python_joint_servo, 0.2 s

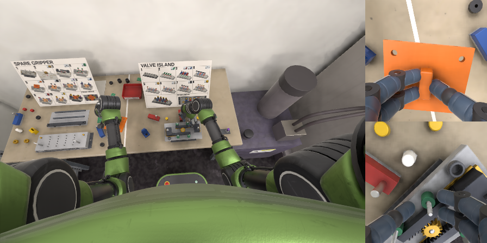R joints -15 0 89 28 -62 140, 467 -60 80, -12 3 -99, -64 -77 5, 26, tips 0 -22 145, 12 21 147, -12 21 146. L joints 9 -1 101 -36 -82 -116, 468 349 146, 0 0 -100, 28 96 0, 7, tips 0 12 144, 12 -13 146, -12 -13 146. Torso joints 844. Base. Head -4 67. Camera 92 -3 965, 39 -3 -92, -7 -100 0
right.servo_j([-0.267, -0.001, 1.552, 0.486, -1.089, 2.444])
right.gripper.move(0.026)
right.move_thumb(0.000, -0.022, 0.145)
right.move_index(0.012, 0.021, 0.147)
right.move_middle(-0.012, 0.021, 0.146)
left.servo_j([0.163, -0.025, 1.765, -0.627, -1.430, -2.022])
left.gripper.move(0.007)
left.move_thumb(0.000, 0.012, 0.144)
left.move_index(0.012, -0.013, 0.146)
left.move_middle(-0.012, -0.013, 0.146)
torso.move(0.844)
base.move(0.000, 0.000, 0.000)
head.move(-0.072, 1.164)

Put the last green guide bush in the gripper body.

right.servo_j([-0.262, -0.009, 1.652, 0.471, -1.171, 2.473])
right.move_thumb(0.000, -0.022, 0.146)
right.move_index(0.012, 0.022, 0.147)
left.servo_j([0.041, -0.087, 1.838, -0.607, -1.403, -2.078])
left.gripper.move(0.000)
left.move_thumb(0.000, -0.014, 0.130)
left.move_index(0.012, 0.012, 0.133)
left.move_middle(-0.012, 0.012, 0.133)
